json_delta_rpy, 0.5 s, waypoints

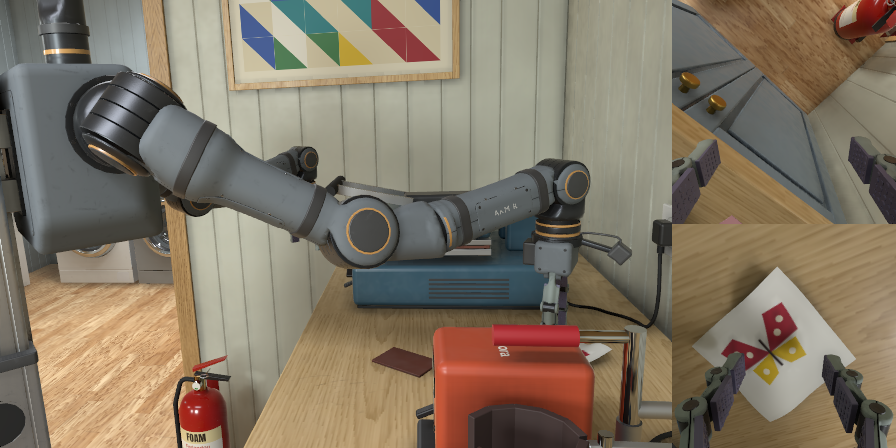R 612 -431 47, 1 0 -100, -92 -39 -1, 70. L 640 307 42, 0 0 -100, 0 100 0, 106. Camera -133 -893 400, 57 79 -21, 80 -59 -5

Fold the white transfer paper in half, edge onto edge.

{"right": {"position": {"x": 1.2, "y": -8.3, "z": -6.9}, "rotation": {"roll": 0.0, "pitch": 0.2, "yaw": -40.7}}, "left": {"position": {"x": 0.4, "y": 0.1, "z": -0.3}, "rotation": {"roll": 0.0, "pitch": -0.1, "yaw": 0.0}}}
